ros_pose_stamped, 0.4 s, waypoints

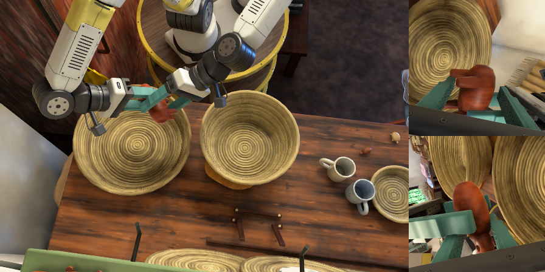R 283 -421 205, 25 77 -58, -19 -55 -81, 43. L 308 -438 204, -25 -78 -58, -17 -55 82, 76. Camera 694 -569 1022, -28 21 -93, 61 79 0
right_pose: {position: {x: 0.2834, y: -0.4211, z: 0.2047}, orientation: {x: -0.878, y: 0.142, z: -0.070, w: 0.452}}
right_gripper: {position: 0.0433}
left_pose: {position: {x: 0.3081, y: -0.4382, z: 0.2043}, orientation: {x: 0.878, y: -0.136, z: -0.072, w: 0.453}}
left_gripper: {position: 0.0756}

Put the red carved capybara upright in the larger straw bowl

right_pose: {position: {x: 0.2834, y: -0.4211, z: 0.2051}, orientation: {x: -0.878, y: 0.142, z: -0.071, w: 0.451}}
right_gripper: {position: 0.0340}
left_pose: {position: {x: 0.3095, y: -0.4319, z: 0.2098}, orientation: {x: 0.880, y: -0.136, z: -0.071, w: 0.450}}
left_gripper: {position: 0.0763}
